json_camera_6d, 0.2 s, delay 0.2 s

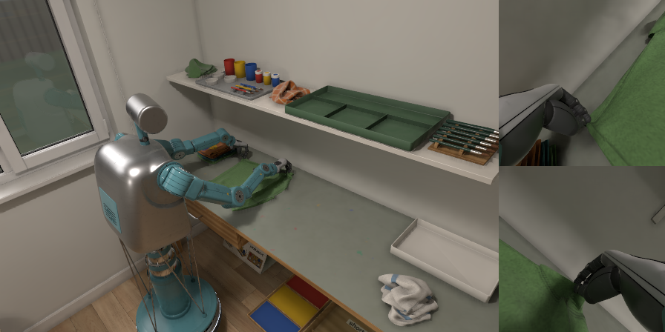R 207 29 1892, 49 48 73, 56 -81 16, 0, tips 16 45 122, 21 57 125, 3 53 123. L -36 -55 2093, 13 82 55, -78 43 -45, 0, tips 13 -52 120, 22 -50 123, 5 -58 126. Base. Camera 1875, -9 -85 -52
{"right": {"position": [0.207, 0.029, 1.892], "rotation": [-0.670, -0.335, 0.663, 0.561, -0.813, 0.156], "gripper": 0.000, "thumb": [0.016, 0.045, 0.122], "index": [0.021, 0.057, 0.125], "middle": [0.003, 0.053, 0.123]}, "left": {"position": [-0.036, -0.055, 2.093], "rotation": [0.608, 0.373, -0.701, -0.783, 0.428, -0.451], "gripper": 0.000, "thumb": [0.013, -0.052, 0.120], "index": [0.022, -0.050, 0.123], "middle": [0.005, -0.058, 0.126]}, "base": [0.000, 0.000, 0.000]}

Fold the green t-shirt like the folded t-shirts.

{"right": {"position": [0.206, 0.032, 1.891], "rotation": [-0.670, -0.335, 0.663, 0.561, -0.813, 0.156], "gripper": 0.000, "thumb": [0.018, 0.060, 0.114], "index": [0.020, 0.043, 0.119], "middle": [0.004, 0.051, 0.122]}, "left": {"position": [-0.036, -0.055, 2.093], "rotation": [0.609, 0.373, -0.701, -0.782, 0.429, -0.451], "gripper": 0.000, "thumb": [0.020, -0.078, 0.102], "index": [0.019, -0.031, 0.112], "middle": [0.005, -0.043, 0.118]}, "base": [0.000, 0.000, 0.000]}
